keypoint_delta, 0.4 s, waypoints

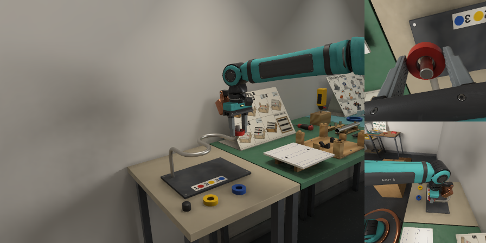R 198 311 989, 0 100 0, -87 0 -49, 51. Camera 501, -2 25 97, 100 9 0

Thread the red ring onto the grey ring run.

R490534519496500499503500503
